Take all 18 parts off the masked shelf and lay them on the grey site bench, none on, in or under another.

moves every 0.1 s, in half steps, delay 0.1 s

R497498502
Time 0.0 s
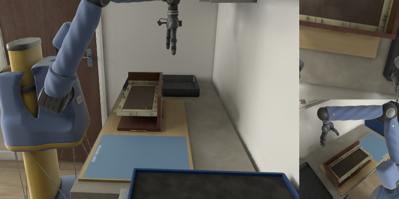C520 R534571639500600500499500600153t500408677i515590678m485590678e444499572

B496498498
B485494494
B471489490
B458484485
B450481482
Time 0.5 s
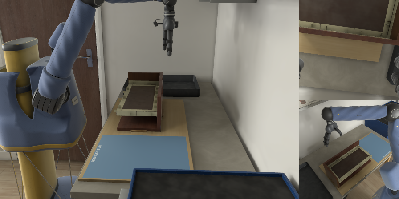C520 R522571629499600500502500600153t500408677i515590678m485590678e430498564

B447480481
B450481482
B457483484
B468488488
B483494494
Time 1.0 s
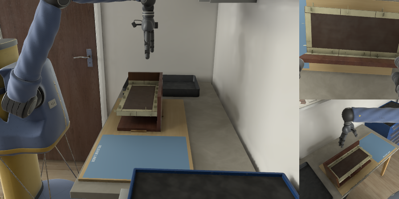C520 R497571610500600501507499600153t500408677i515590678m485590678e403499552

hold
hold
hold
hold
hold
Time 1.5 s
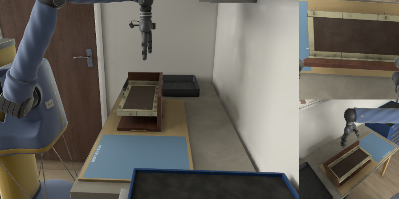C520 R497572609499600500508500600153t500408677i515590678m485590678e401499551

hold
hold
hold
hold
hold
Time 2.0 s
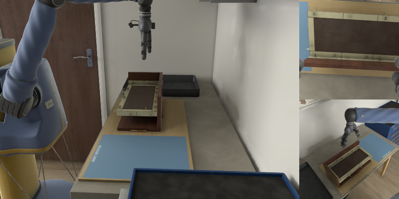C520 R496571609500600500508500600153t500408677i515590678m485590678e401499551

R497498502
hold
Re510498493
Re512494486
Re515490482
Re515490480
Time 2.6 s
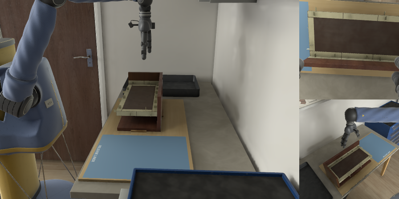C520 R496571609500600500508500600153t500408677i515590678m485590678e401498549

Re517488479
Re517486476
R498500504e519484475
Re522484472
Re522482472
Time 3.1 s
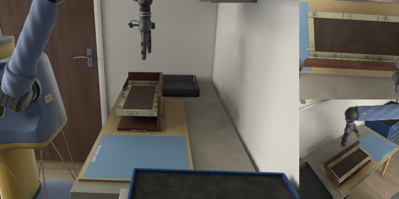C520 R496572609500600500508500600153t500408677i515590678m485590678e405494544

Re522480472
Re524480471
Re524480471
Re523480474
R498498501e523480477
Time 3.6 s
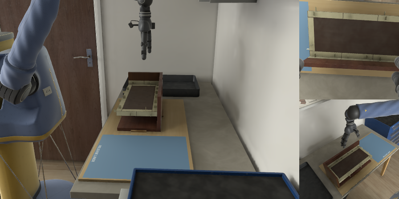C520 R496572609499600500508500600153t500408677i515590678m485590678e410487537

Re523480477
Re523480477
Re521480478
Re521480481
Re522480482
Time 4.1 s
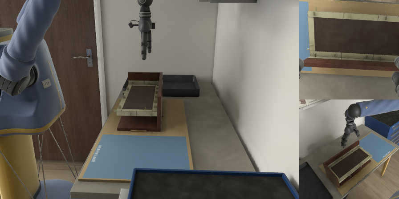C520 R496572609500600500508500600153t500408677i515590678m485590678e415481532

R497496502e522480482
Re522480482
Re522480482
Re521480485
Re520480486
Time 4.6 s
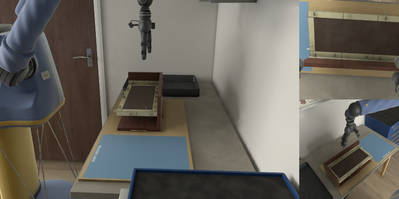C520 R496572609499600500508500600153t500408677i515590678m485590678e421473527

Re520480486
R498496504e518484487
Re515488490
Re511490492
R498496501
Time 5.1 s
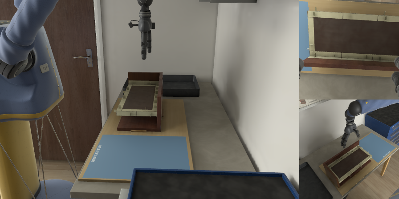C520 R496572609499600500508500600153t500408677i515590678m485590678e424468525

Re508496494
hold
hold
hold
hold
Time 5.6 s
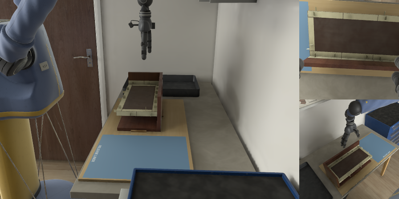C520 R496572609499600500508500600153t500408677i515590678m485590678e425468524

hold
Rt500501500i500499500m500499500
R495496506t500509500i500491500m500491500
R492498510t500512500i500488500m500488500
R489500515t500511500i500489500m500489500
R483502521500498500500t500509499i500490499m500490499
R479502527500494500500t500507500i500489500m500489500
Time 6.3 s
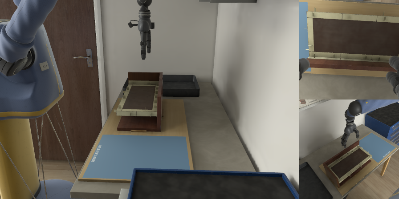C520 R495572610499600500508500600137t500420677i515579679m485579679e425468525

R476502529500492500500t500506500i500489500m500489500
R476502529500492500500t500506500i500489500m500489500
R476502529500490500500t500507500i500489500m500489500e506496508
R477502530500488500500t500507500i500489500m500489500e504494509
R476502532500488500500t500508500i500489500m500489500e505498511
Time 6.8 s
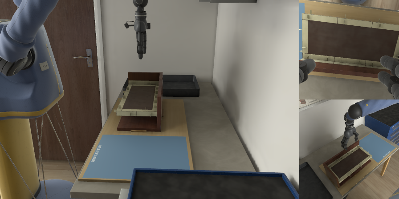C520 R490573617500600500501500600110t500430677i515563678m485563678e426467528

R477504530500488500500t500508500i500488500m500488500e505502511
R478504528500488500500t500509500i500488500m500488500e504500509
R476504529500488500500t500509500i500488500m500488500e504500509
R476502529500488500500t500509500i500488500m500488500e505502511
R477502530500488500500t500509500i500488500m500488500e505502511
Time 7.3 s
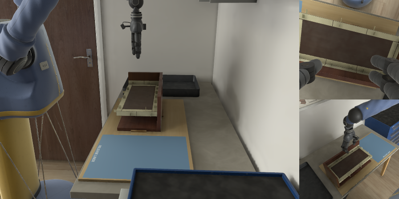C520 R483575625500600500488500599078t500443677i515544678m485544678e427466532

R477502530500488500500t500510500i500488500m500488500e506500513
R477504530500488500500t500511500i500487500m500487500e506500513
R477506530500488500500t500512500i500489500m500489500e505502511
R476506529500488500500t500512500i500494500m500494500e505502511
R476504529500488500500t500513500i500496500m500496500e506502513
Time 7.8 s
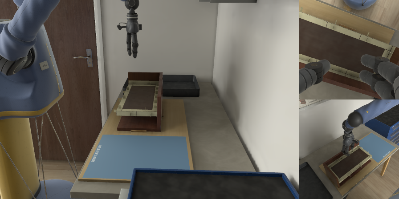C520 R478576633500600500477500597045t500459677i515527678m485527678e427465537

R477506530500488500500t500513500e508502514
R479510529501488502500t500503499i500496499m500496499e508504514
R478512528501488502500t500508497i500492498m500492498
R479512527500488500500t500503499i500499499m500499499
R479514527500488500500t500509498i500497499m500497499
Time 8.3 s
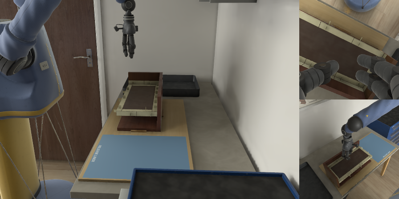C520 R473579640500600500466500594026t500472675i515520677m485520677e429465542

R481518525500488500500t500510498i500496499m500496499
R483522521502488499500t500499501i500503501m500503501
R485524518502488499500t500496502
R486528515500488500500
R488530514500488500500
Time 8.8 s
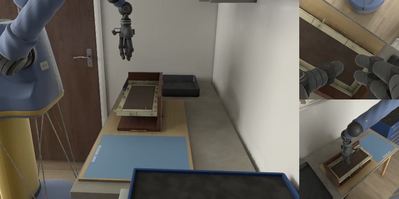C520 R469585645500600500456500590024t500476676i515522678m485522678e432467545

R492532513500488500500
R492532510500488500500i500501500m500501500e514510510
R493532507500488500500
R495530506500488500500
R496532505500488500500
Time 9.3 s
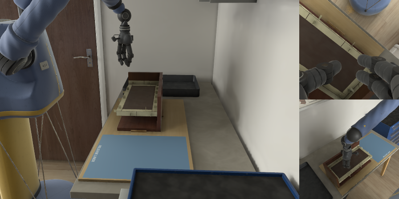C520 R467594648500600500446500584027t500475676i515524678m485524678e436470548

R496532505500490500500
R498532504502490499500
R497532502502490499500
R497534502e513514508
R495532503499496498500e512514511
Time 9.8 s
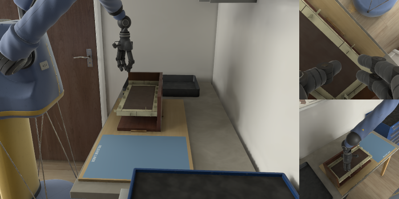C520 R467604648500600501438500578027t500475676i515524678m485524678e440474549

R496528505e516518506
R498524504e517518503
R498516501e511512502
R498510501e507508500
R498504501e504506499
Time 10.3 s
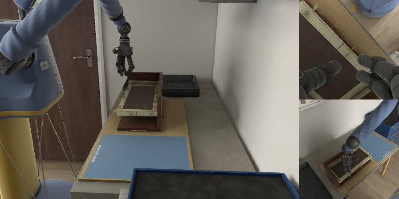C520 R466610648500600500437500578027t500475676i515524678m485524678e442477551

Re503504498
hold
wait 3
R496496505
hold
hold
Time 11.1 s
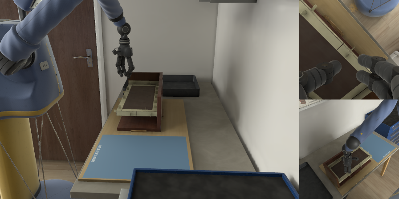C520 R466611649501600500437500578027t500475676i515524678m485524678e443477551

hold
R498508501t500505500i500495500m500495500
R500520500
R499536498t500505500i500495500m500495500
R499548498t500501500i500499500m500499500e525530504
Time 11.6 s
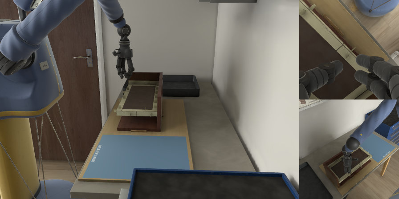C520 R466615648500600500437500578018t500479676i515520678m485520678e445480552

R500554500500500500500t500505499i500496499m500496499e526532506
R498552501t500502500i500497500m500497500e526532509
R497544502500500500500t500505499i500496499m500496499e522528507
R497536502t500500501i500499501m500499501e518524505
R498522501t500504499i500498499m500498499
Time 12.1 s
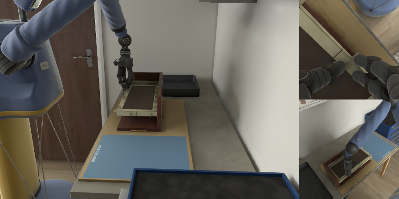C520 R467629648500600500437500578010t500483676i515516678m485516678e451487554

R498510501t500499501i500500501m500500501
hold
R497500502
hold
Rt500499500
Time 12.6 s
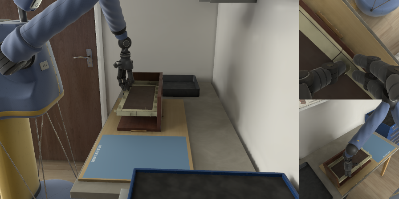C520 R467630648500600500437500578011t500483677i515516678m485516678e451488554

Rt500505500i500495500m500495500
Ri500494500m500494500
R498498501t500506500i500494500m500494500
Rt500506500i500494500m500494500
Rt500504499i500497499m500497499
R500498503t500511495i500491496m500491496
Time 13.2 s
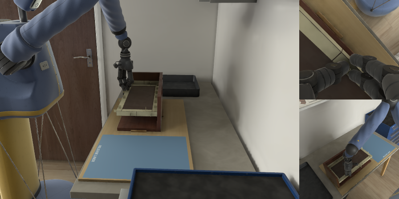C520 R467630648500600500437500578000t500490677i515509679m485509679e451488554

Rt500517491i500486493m500486493
Rt500522488i500483492m500483492
Ri500486493m500486493
hold
Ri500487494
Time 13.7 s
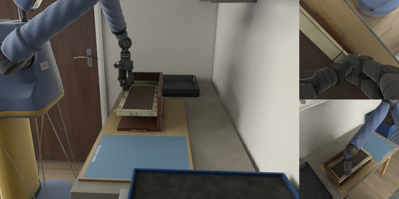C520 R467631648500600500437500578000t500493675i515503676m485504676e451488554

hold
hold
Rt500520489
R498494504
R498492504
R496488505m500486493
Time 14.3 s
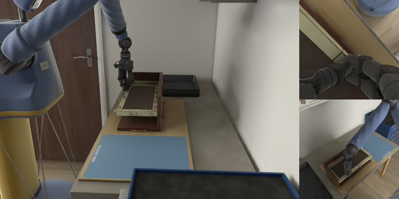C520 R467630648500600500437500578000t500494675i515503676m485504676e451488554

R497484507
R499482508
R498482511t500518490i500489494m500487494
R498480514t500512494i500493497m500491497
R499476516t500509496i500496498m500494498
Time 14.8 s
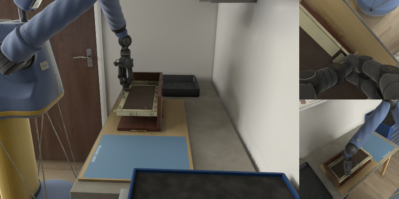C520 R467627649500600500437500578000t500494675i515503676m485504676e450486555

R498474518t500511495i500494497m500492497
R498472518t500510495i500494497m500493496
R498472518t500508496i500495498m500494497e490486510
R498472518e490486510
R498470518e492488510
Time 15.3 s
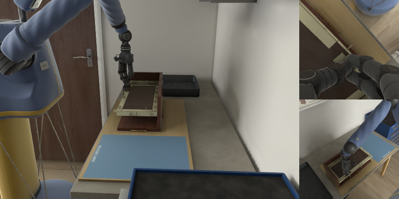C520 R467620653500600500437500578000t500494675i515504676m485505677e447482558

R498470518e494490509
R501470519e492490510
R501462519e489486508
R499452520e486480508
R498440518e479474505
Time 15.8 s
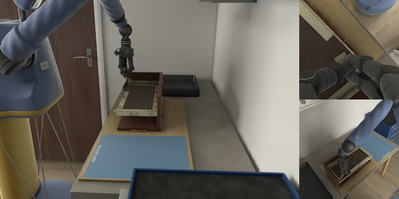C520 R468611658500600500437500578000t500494675i515504676m485505677e444477560

R498436514e476472500
R497446507e479478498
R500462503e486486498
R500482503
hold
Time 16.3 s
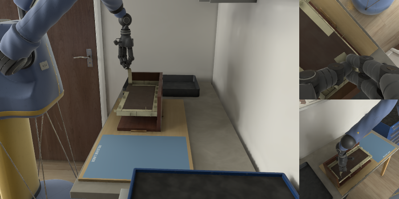C520 R468598660500600500437500578000t500494675i515504676m485505677e439472559

hold
hold
R508492501
R521484502500502500500t500505498i500497499m500496499
R542474500502506499500t500504498i500498499m500497499
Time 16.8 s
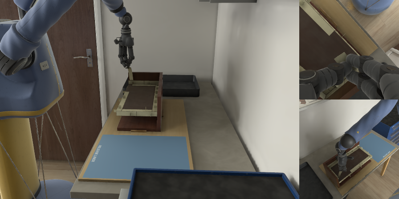C520 R469597660500600500437500578000t500494675i515504676m485505677e438472560

R563466500503512498500t500504499i500499500m500498499
R580460500507520495500t500503499e500500497
R593458504507526493500m500498499
R598460505509530491500m500497499
R601466508511534492500t500504498i500497499
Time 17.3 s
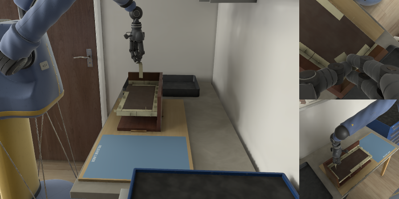C520 R487589660503600504448498586000t500493676i515505677m485505677e438472559

R605472510513536494500t500505497m500496498e523526498
R606480512513536494500t500506497i500496498e525528507
R602488517513534494500m500495498e528534509
R603492518514536492500t500506497i500496498e534542510
R604500520515536494500e539548514
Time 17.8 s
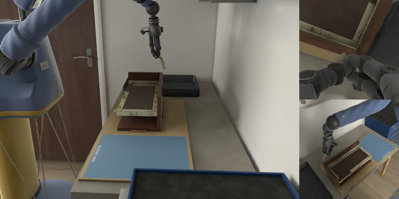C520 R515582662510599513478489597000t500494675i515504677m485505677e444478560

R603508521515534494500e540554516
R602516524515534494500e543560519
R602524527517534496500e545566522
R597530527518534497500e545570522
R594538527518534497500e543574524
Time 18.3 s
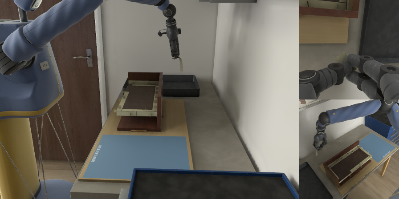C520 R547586668519596523512475596000t500494675i515504677m485505677e457495567

R593546528519534496500e544580525
R591550529520534498500e543584526
R585558528520534498500
R582562530520534498500
R577568527520532501500
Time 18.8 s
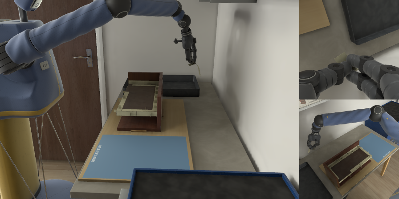C520 R570598674526592531538461584000t500494675i515504677m485505677e465511572

R573576525520530501500
R566580522520528501500
R560580519517524500500
R550580516512516499500e514582541
R538576513507508500500
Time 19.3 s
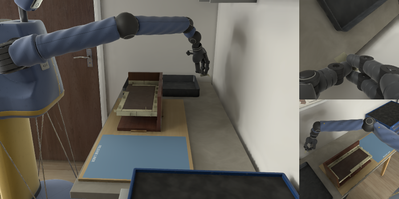C520 R590618679532587538559450564000t500494675i515504677m485505677e472536581

R518568512504502502500
R500566507502500506500
R482560505500498510500t500505498i500497499m500496498
R466558504500498514500t500502499i500499500m500498499
R458554503500496517500t500501500m500499499
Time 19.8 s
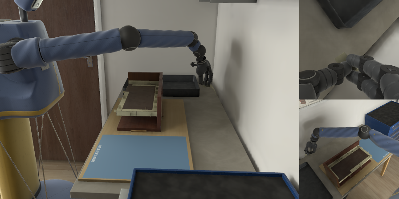C520 R593639681527588540564453561000t500493675i515504677m485505677e474551589

R455552502501496519500
R456548504501496519500t500502499m500498499
R459546504500496517500e498530533
R466538504500496514500i500499499
R471530501501496512500
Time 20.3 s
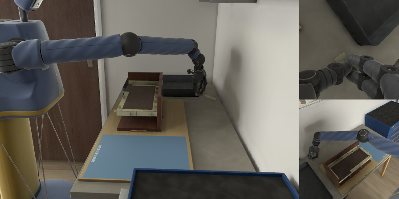C520 R583652682512590542568462563000t500493676i515505677m485505677e474557592

R474526501501498512500i500499500
R478520500500498510500
R484514501
R488508501500500503500
hold
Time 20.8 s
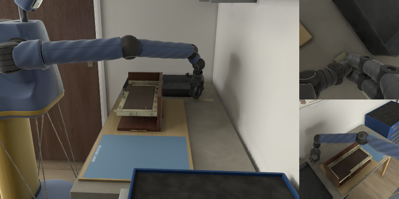C520 R577658683504591542570467564000t500493676i515505677m485505677e473561595

hold
hold
hold
hold
R493498497
hold
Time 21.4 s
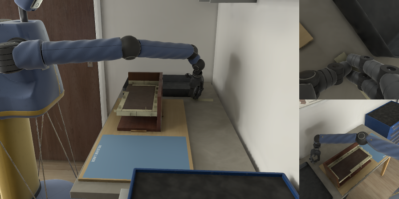C520 R577659683503591542570468564000t500493676i515505677m485505677e473561595

hold
hold
Rt500501500m500499500
R497496500t500499500i500499500m500499500
Rt500498500i500502500m500502500
Rt500497500i500503500m500503500
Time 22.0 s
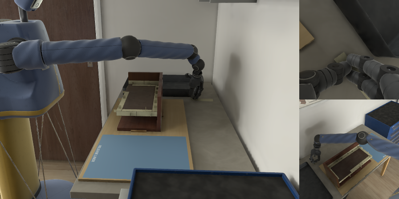C520 R577659682503591542570468564000t500492676i515505677m485505677e474561594

Rt500496500i500505500m500505500
Rt500492500i500510500m500509500
Rt500485500i500516500m500515500
Ri500515501m500514501
Rt500491501i500510501
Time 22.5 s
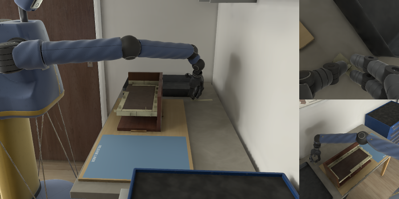C520 R577659682503591542570468564008t500483676i515514677m485514677e474561594

hold
hold
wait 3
R494494499
R492490499
R491482497
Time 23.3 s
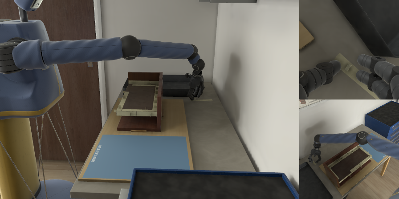C520 R576658682503591542570468564027t500474677i515523678m485524678e474560593

R487474495
R481464494499498498500
R476458490499496498500
R470446489498494497500
R465436485497490495500
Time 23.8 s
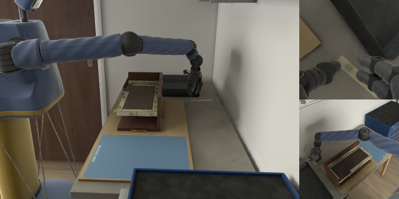C520 R572650680504591542569467565027t500474677i515523678m485524678e475552583

R455426485493484493500
R449418482490478490500e490422468
R441410482489476488500
R436412479488476489500
R429414479487474492500
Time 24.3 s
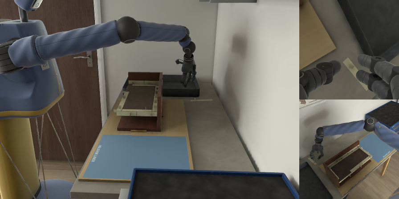C520 R560629676506593536553467578027t500474677i515524678m485524678e472530569

R425418479487474492500e473416472
R422422479486474490500
R416426478486474490500
R411434477487474492500
R408442476488472494500e464430474
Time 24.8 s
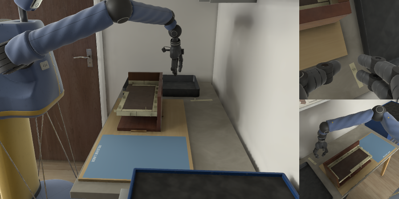C520 R542611670509596527533471590027t500474677i515524678m485524678e465512560

R405450476487472495500
R399456478485474493500
R396466477485474493500
R394478477485474496500e467450481
R391488476485472496500e467452484
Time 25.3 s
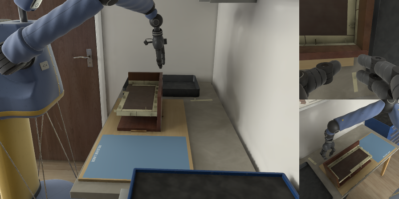C520 R513598662511598518505482598027t500474677i515524678m485524678e453491550

R392496478485474496500e471460486
R392506478485474496500e475468493
R393516479486474498500e481474497
R395528478484472499500e485480503
R400538479484474499500e491488511
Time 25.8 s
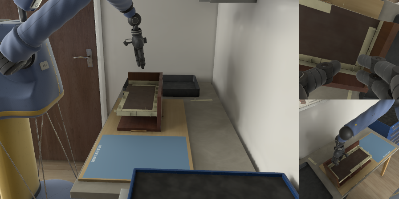C520 R487598656514599509482493598027t500474677i515524678m485524678e446483547

R404550481486474498500e497494517
R411558484487476499500
R420568487488482501500
R436574489491488501500
R454570490496492501500e524528520
